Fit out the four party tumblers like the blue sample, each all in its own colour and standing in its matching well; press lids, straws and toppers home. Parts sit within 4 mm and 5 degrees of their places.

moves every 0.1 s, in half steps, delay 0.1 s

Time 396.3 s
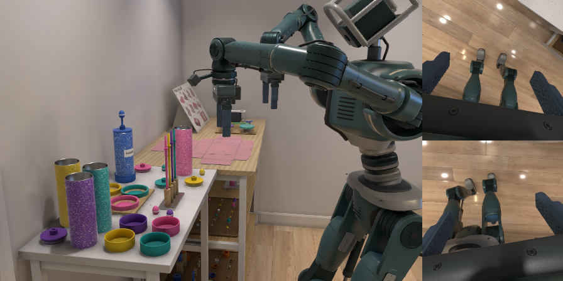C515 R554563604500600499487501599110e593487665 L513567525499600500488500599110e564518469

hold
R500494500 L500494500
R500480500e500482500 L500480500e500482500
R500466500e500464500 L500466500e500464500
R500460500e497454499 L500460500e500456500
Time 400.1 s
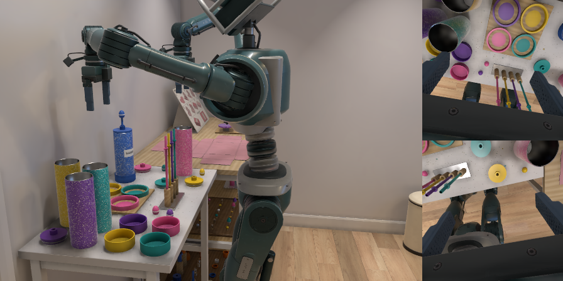C515 R476554637500600499515501599110e530478685 L415559571499600500516500599110e449510504

L508492495500502500490
L519492488500504500500
L536514475500512500500
L551546465500520500500
L560572457500524500500
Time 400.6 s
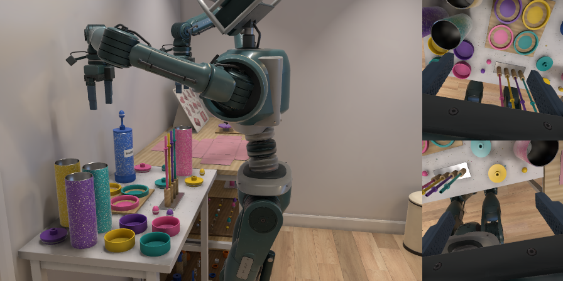C515 R476554637500600499515501599110e530478685 L419559569499600500520500598100e450510500

L565582457500524500500
L566586455499526498500
L565586457499526498500e516536447
L563588458499526498500e518530453
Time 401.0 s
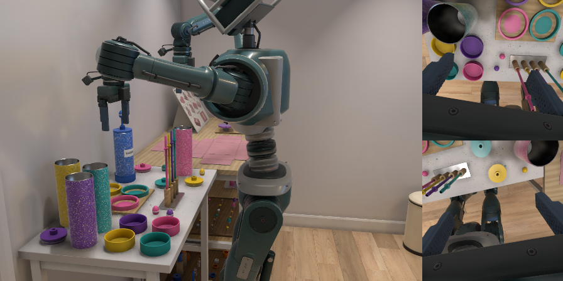C515 R476554637500600499515501599110e530479685 L432575560499600500537500593100e452518487

L563588458499526498500e517538456
L561586459500526500500e518542460
L560590457500526500500e519544462
L560590457500526500500e521542466
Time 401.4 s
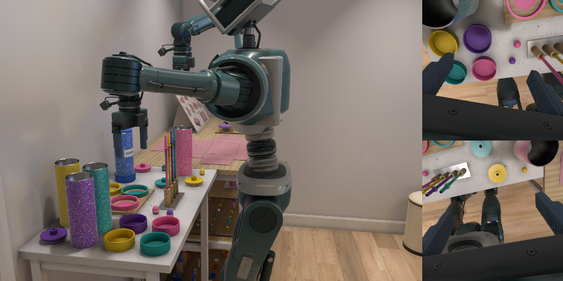C515 R476554637500600499515501599110e530478685 L446593551500600500554500584100e456525478

L560590457499528498500
L558590461497526499500
L558592461498526501500
L556596462500526500500
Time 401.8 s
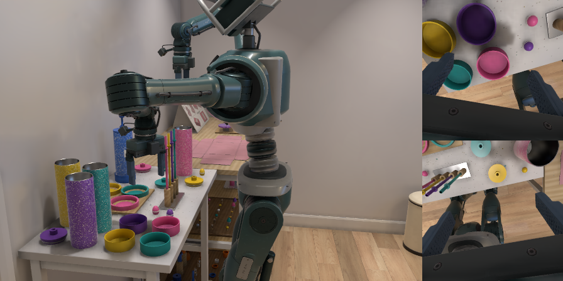C515 R476554637500600499515501599110e530479685 L458612543500600500569500572100e460535471

L550594463500526500500
L536580475500518500500
L521560484500510500500e500524504
L508532495e497512507
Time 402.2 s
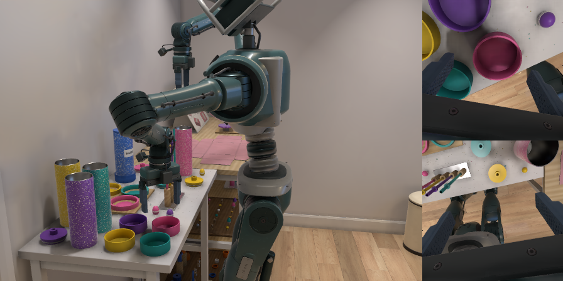C515 R476554637500600499515501599110e530479685 L468630536500600500580500560100e463544468

hold
hold
L499500498
L500502500
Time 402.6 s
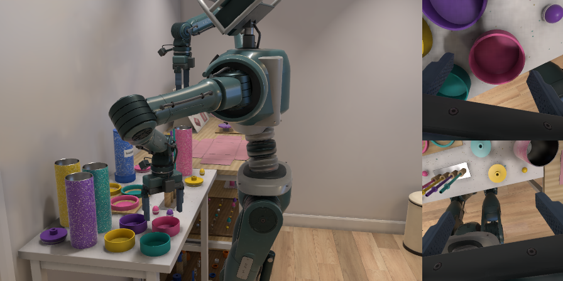C515 R476554637500600499515501599110e530479685 L470634536500600500581500558100e463546468

L505516504
L509532506
L506542506
L502538503
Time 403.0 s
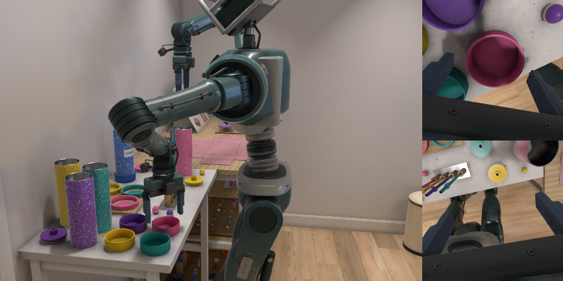C515 R476554637500600499515501599110e530479685 L470638536500600500581500558100e462548470

L501524502
hold
hold
L500500500500500500471
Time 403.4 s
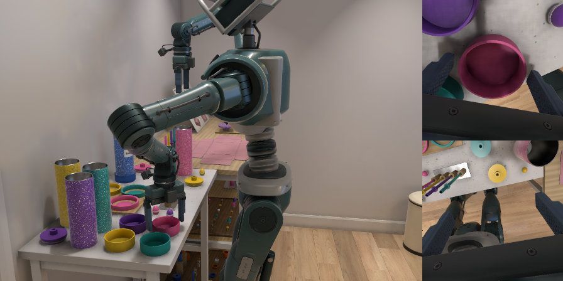C515 R476554637500600499515501599110e530479685 L471643537500600500581500558100e461551472

hold
hold
hold
hold
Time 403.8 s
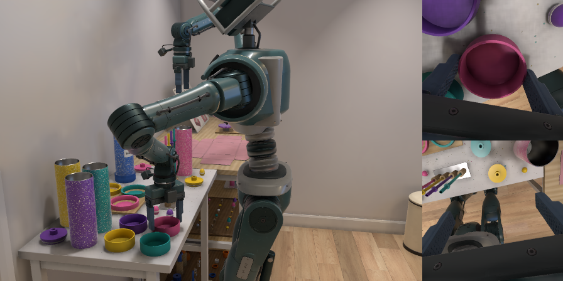C515 R476554637500600499515501599110e530479685 L471643537500600500581500558085e461551472

hold
L498480501
L495458503
L486434516
L473424532
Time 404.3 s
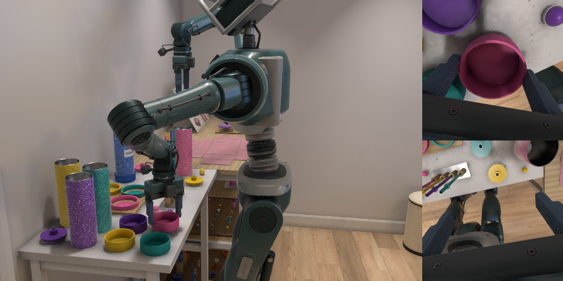C515 R476554637500600499515501599110e530479685 L470637537500600500581500558084e462549471

L454428551
L441446564
L432466572e453474568
L428480577
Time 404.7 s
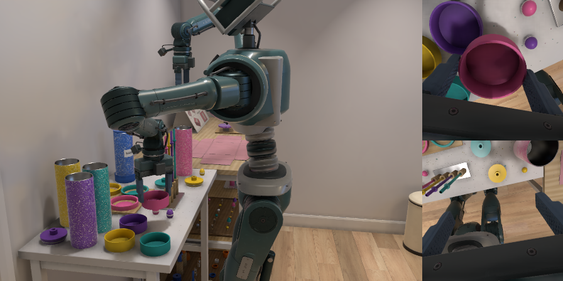C515 R476554637500600499515501599110e530479685 L460624548500600500581500558084e456542477

L424490579
L426498578
L426504578
L428510577
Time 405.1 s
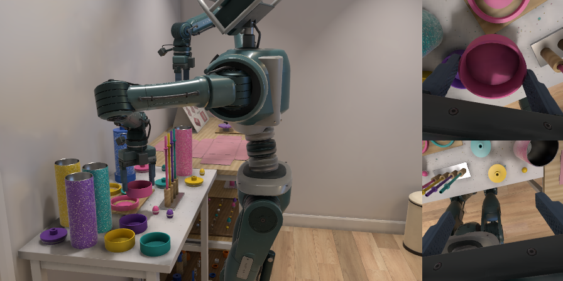C515 R476554637500600499515501599110e530478685 L445623564500600499581500558084e447540492

L430518573
L437524566503500501500
L457532544
L476536522
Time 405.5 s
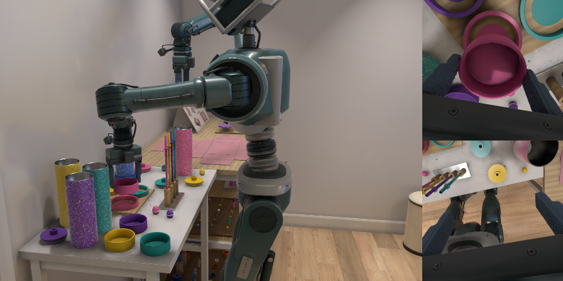C515 R476554637500600499515501599110e530478685 L431627578500600500581500558084e443544508

L490526506
hold
hold
hold
hold
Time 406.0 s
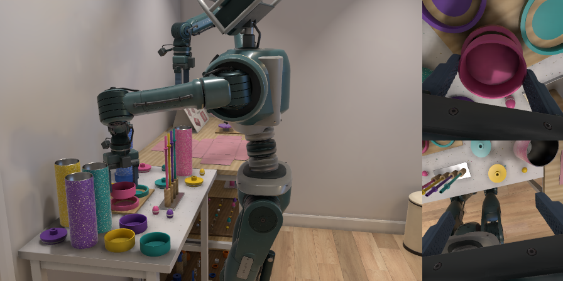C515 R476554637500600499515501599110e530478685 L429631580500600500581500558084e443548512

L502514496
L504528495
L504538495
L501538497
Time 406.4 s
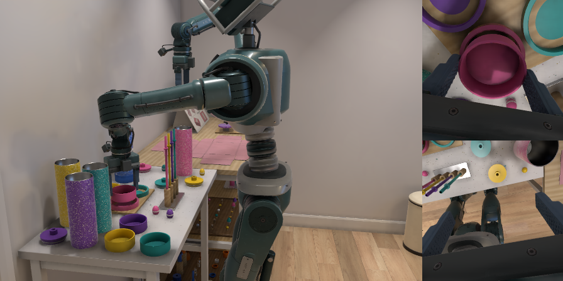C515 R476554637500600499515501599110e530478685 L429635579500600500581500558084e443549512

L502532499
L500522500
hold
L500504500
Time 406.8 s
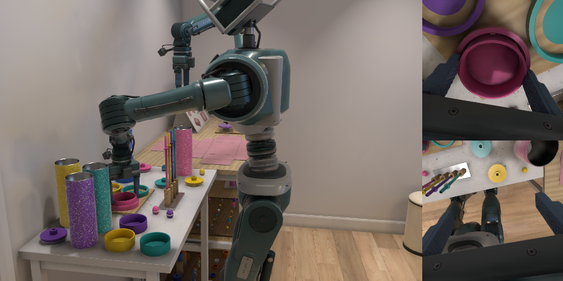C515 R476554637500600499515501599110e530478685 L430640579500600500581500558084e444553513

hold
hold
L500500500500500500500
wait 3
L500500500500500500514
L500500500500500500510
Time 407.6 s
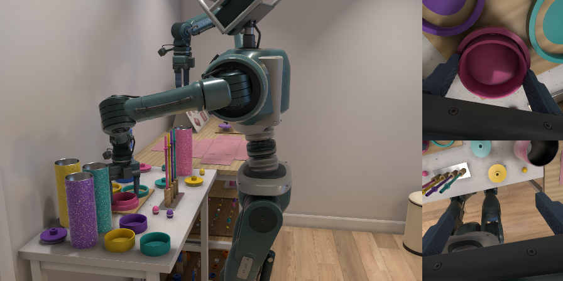C515 R476554637500600499515501599110e530478685 L429641579499600500581500558085e444553513

hold
hold
L500492500
L502474499
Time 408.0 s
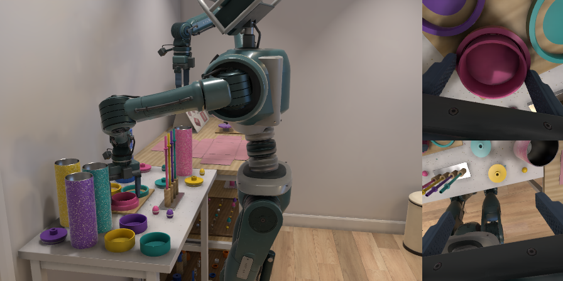C515 R476554637500600499515501599110e530478685 L430640579499600500581500558094e444553513

L506456491500498500506
L522448474500496500500
L539454454499494498500
L558468430499492498500
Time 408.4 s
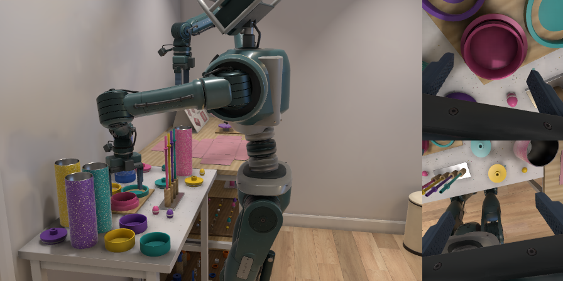C515 R476554637500600499515501599110e530478685 L433632576499600500580500560100e443548509

L570480416500490500500
L573490409500488500500
L570494406500488500500
L565496402499490498500
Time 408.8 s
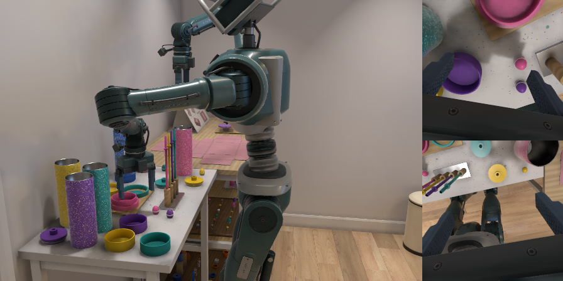C515 R476554637500600499515501599110e530478685 L447628558499600500575500566100e448544491

L559496399499490498500
L550496395499490498500
L545496391499488498500
L538498388499490498500
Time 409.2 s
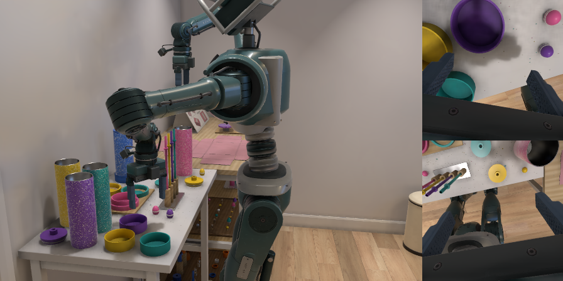C515 R476554637500600499515501599110e530478685 L458626537500600501570500571100e461542471

L535502388497490499500
L532512394500490500500
L526524410500490500500
L516536440
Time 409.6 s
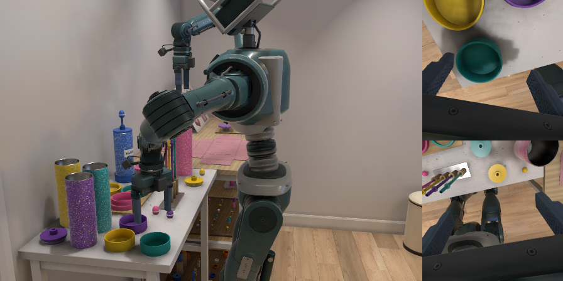C515 R476554637500600499515501599110e530478685 L465628515500600501565500576100e484541452

L508536471497498499500
L504522491
hold
hold
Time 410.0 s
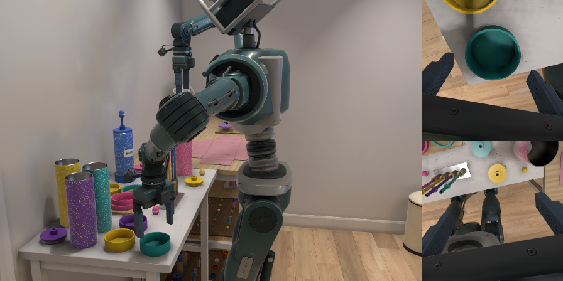C515 R476554637500600499515501599110e530478685 L467633510500600500563500577100e492542449

L495520503
L492540505
L494548502
L497542499
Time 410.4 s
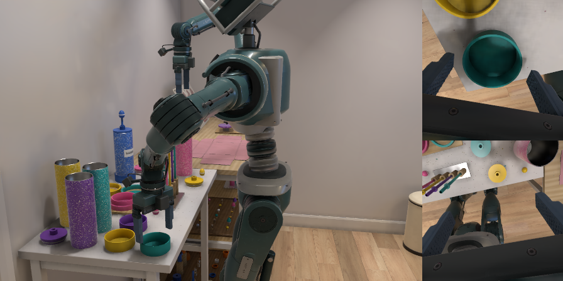C515 R476554637500600499515501599110e530478685 L466638510500600500563500577100e488543450

L500526500
hold
L500500500
L500500500500500500471
hold
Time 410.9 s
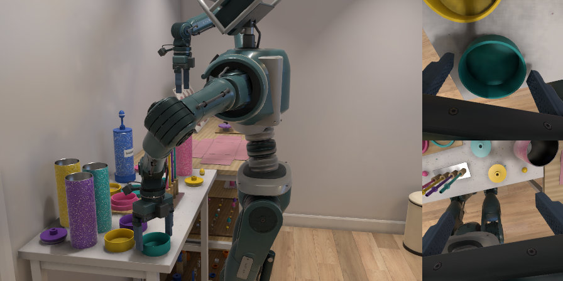C515 R476554637500600499515501599110e530478685 L466643510500600500563500577100e485545452

L500502500
hold
hold
hold
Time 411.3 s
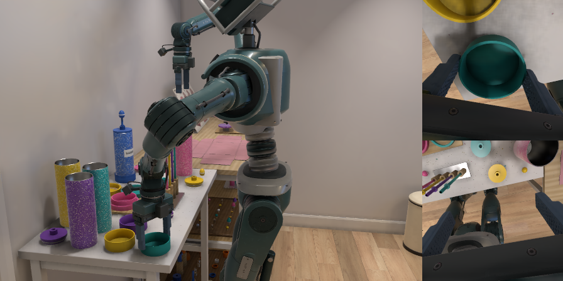C515 R476554637500600499515501599110e530478685 L466643510500600500563500577083e485545452

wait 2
L498480501
L498456504
L490428521500502500500
L480414539500504500500
L468420561500506500500
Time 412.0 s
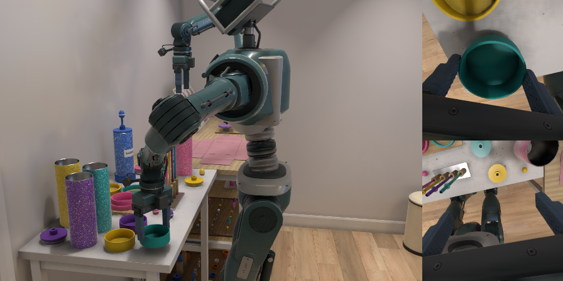C515 R476554637500600499515501599110e530478685 L465635512500600500564500577083e488543450

L458438579500506500500
L452458592500504500500
L447470600500504500500e396488575
L447480600500504500500e404492584
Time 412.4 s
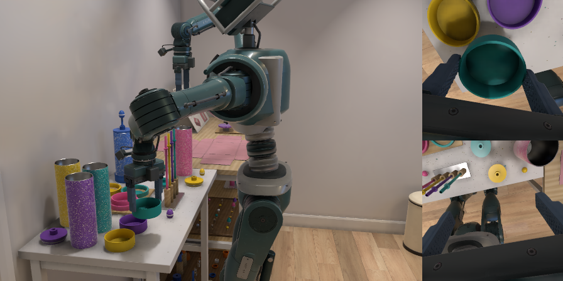C515 R476554637500600499515501599110e530478685 L457621527500600500566500575083e474541458

L450486600503506501500e418496590
L457488603e427496594
L458486605501504502500
L463486606500504500500
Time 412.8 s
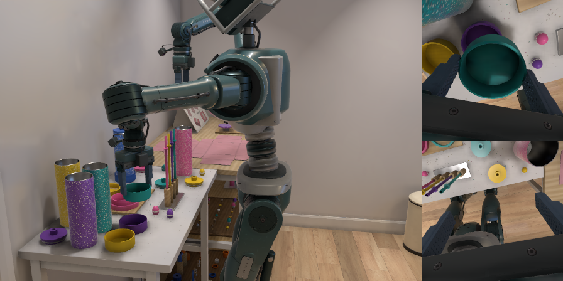C515 R476554637500600500515501599110e530478685 L447618547500600500569500572083e456539477

L467486609500506500500
L472488608500506500500
L474488609503506501500
L480490610503504501500
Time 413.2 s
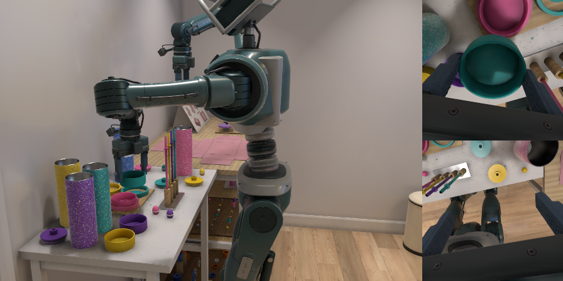C515 R476554637500600499515501599110e530478685 L440616570500600499571500570083e445539498

L483496611501504502500
L483510608500504500500
L483524603500506500500
L486550582
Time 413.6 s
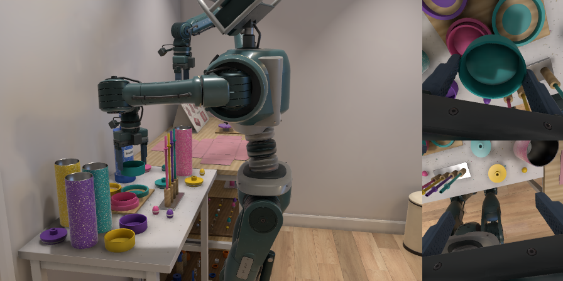C515 R476554637500600500515501599110e530478685 L436615592500600499574500568083e442542520

L489570561501504502500
L493572533
L496558512501502502500
L497534499
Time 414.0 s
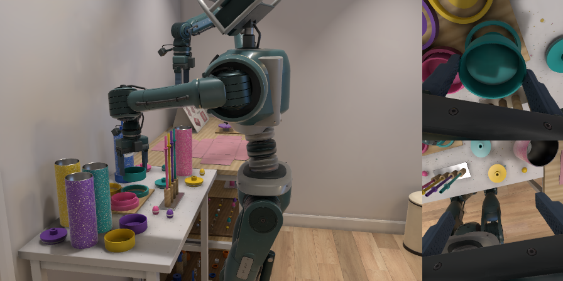C515 R476554637500600499515501599110e530478685 L433627606501600499575500566083e444550535

L499512498
hold
hold
L501514497
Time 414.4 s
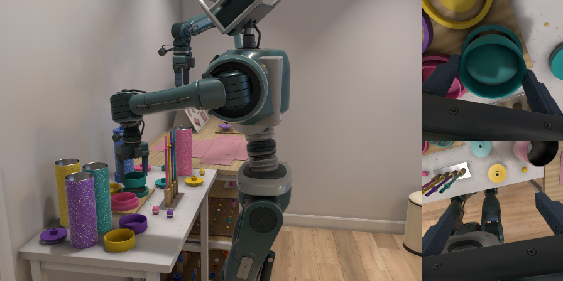C515 R476554637500600499515501599110e530479685 L433631606500600500576500565083e444552536

L501528497
L501540497
L499540498
L500534500
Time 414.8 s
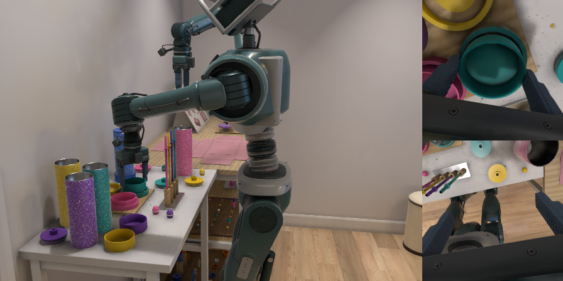C515 R476554637500600499515501599110e530479685 L433637606500600499576500565083e445555537

L500522500
L500510500
hold
hold
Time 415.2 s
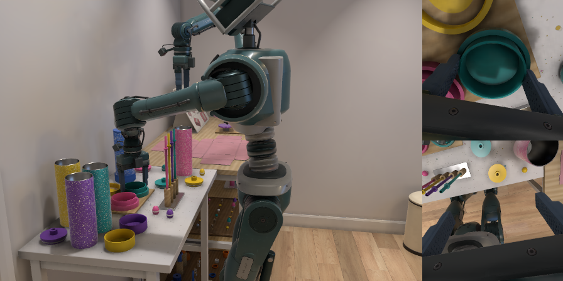C515 R476554637500600499515501599110e530478685 L433640606500600499576500565083e446557538

L500500500
hold
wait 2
L498500501500500500514
L498500501500500500511
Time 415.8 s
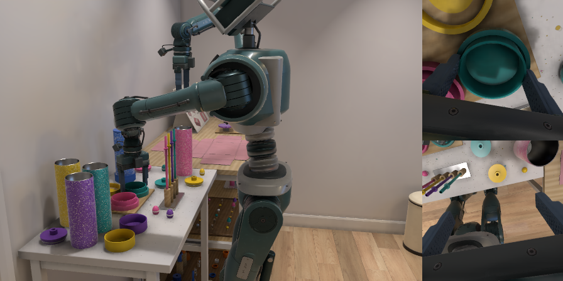C515 R476554637500600499515501599110e530479685 L433640606500600500576500565083e446557538

L500500500
hold
hold
L500484500
L502462499500498500506
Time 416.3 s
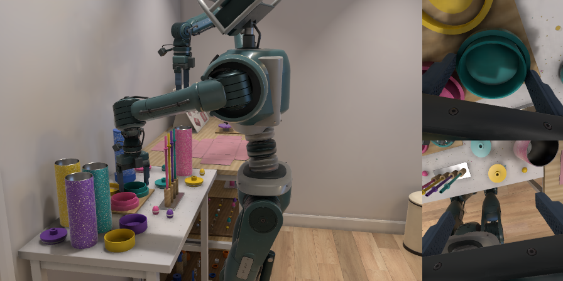C515 R476554637500600499515501599110e530479685 L433640606500600500576500565094e446557538

L502430496500486500500
L502402492500472500500
L504388481500462500500
L510388470500460500500
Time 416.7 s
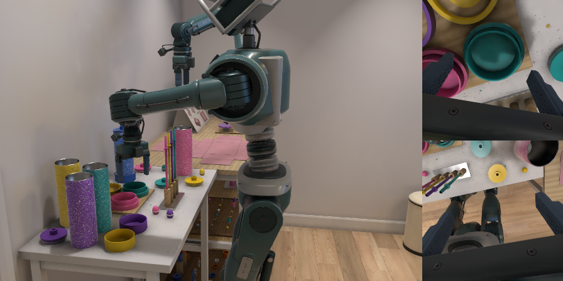C515 R476554637500600499515501599110e530479685 L433627605500600500569500572100e444550534

L514404448500460500500
L519424426500460500500
L524454404499460498500
L528482392499460498500
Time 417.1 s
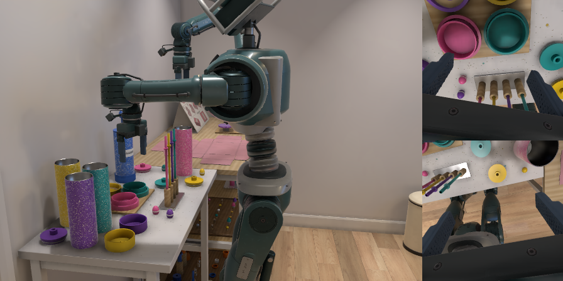C515 R476554637500600499515501599110e530479685 L436607595499600500546500589100e442539521

L528504387499460498500
L524514385500460500500
L519518384500460500500
L513518383499460498500
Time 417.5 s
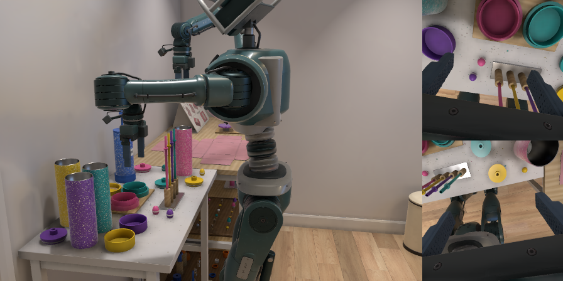C515 R476554637500600499515501599110e530479685 L442606573499600500518500598100e445537498

L507516384499460498500e553500393
L503516385499460498500e562498399
L497518383497460499500
L492520382497458499500
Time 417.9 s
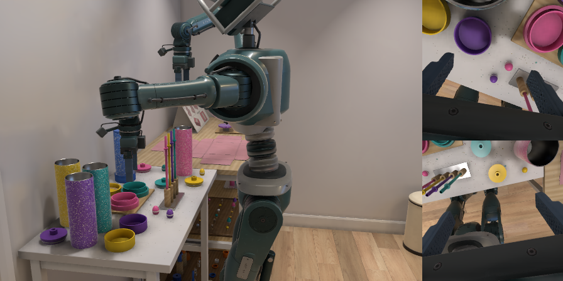C515 R476554637500600499515501599110e530478685 L443609549500600501489499599100e456537476

L490530388500460500500
L491542392500460500500
L492566408500460500500
L491584430498460501500
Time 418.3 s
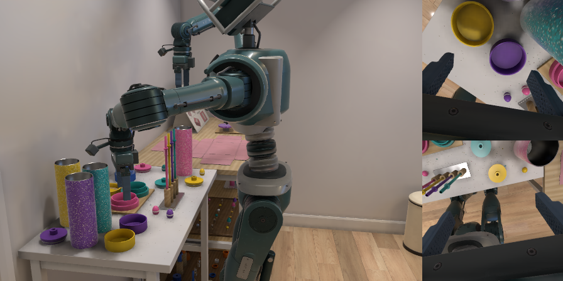C515 R476554637500600499515501599110e530478685 L442615525500600500461500592100e472540459

L494584457498470501500
L499570479498484501500
L500540496500494500500e492506505
L500516500
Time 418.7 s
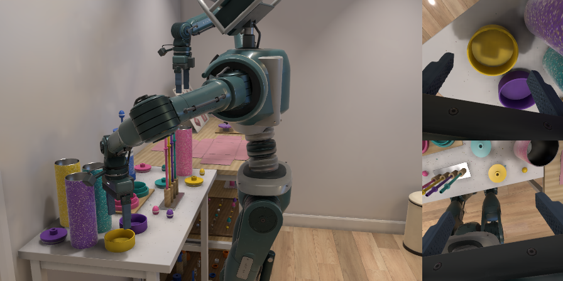C515 R476554637500600499515501599110e530478685 L441631515500600500442500582100e476544457

hold
hold
L497520499
L494540499
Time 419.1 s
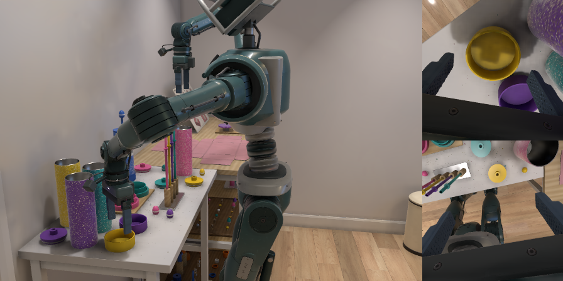C515 R476554637500600499515501599110e530479685 L441633515500600500442500581100e475544458

L494550499
L497544499
L500528500
hold
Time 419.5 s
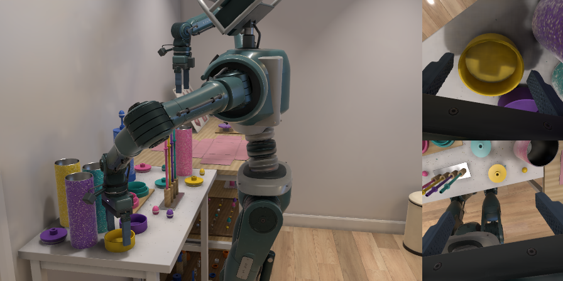C515 R476554637500600499515501599110e530479685 L440643515500600500442500581100e473548460

hold
L500500500500500500471
hold
L500502500
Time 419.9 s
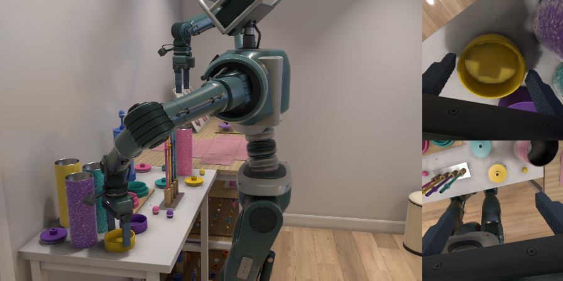C515 R476554637500600499515501599110e530479685 L440643515500600500442500581091e473548460

hold
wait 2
L500480500
L501454502
L500420507
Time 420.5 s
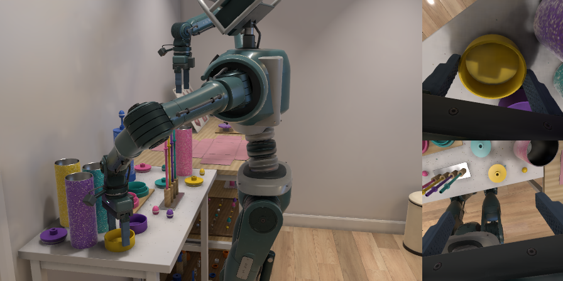C515 R476554637500600499515501599110e530479685 L440642515500600500442500581084e473548460

L503398512
L505388518
L505390527e505464492
L509398544e484464508
